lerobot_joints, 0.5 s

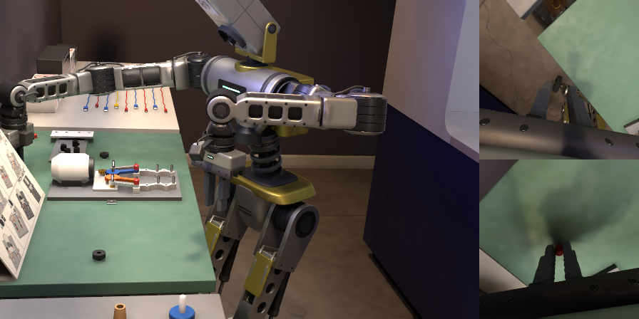R joints 80 35 -77 52 -101 91 -109, 585 -312 930, 0 0 -100, -82 -58 0, 14. L joints 122 67 -117 110 -78 89 48, 400 320 1032, 0 0 -100, 14 -99 0, 26. Torso joints 425. Base. Camera 1149 1247 1547, -62 -71 -33, -77 64 7
{"right_j1.pos": 80.2, "right_j2.pos": 34.5, "right_j3.pos": -77.2, "right_j4.pos": 52.1, "right_j5.pos": -101.0, "right_j6.pos": 90.8, "right_j7.pos": -108.5, "right_grip.pos": 13, "left_j1.pos": 122.0, "left_j2.pos": 67.1, "left_j3.pos": -116.5, "left_j4.pos": 109.9, "left_j5.pos": -77.5, "left_j6.pos": 89.1, "left_j7.pos": 47.7, "left_grip.pos": 24, "t1.pos": 424.9, "forward.pos": 0.0, "left.pos": 0.0, "turn_left.pos": 0.0}

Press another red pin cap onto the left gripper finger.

{"right_j1.pos": 86.8, "right_j2.pos": 39.2, "right_j3.pos": -74.8, "right_j4.pos": 68.9, "right_j5.pos": -97.3, "right_j6.pos": 101.6, "right_j7.pos": -96.5, "right_grip.pos": 5, "left_j1.pos": 122.0, "left_j2.pos": 67.1, "left_j3.pos": -116.5, "left_j4.pos": 109.9, "left_j5.pos": -77.5, "left_j6.pos": 89.2, "left_j7.pos": 47.7, "left_grip.pos": 24, "t1.pos": 424.8, "forward.pos": 0.0, "left.pos": 0.0, "turn_left.pos": 0.0}
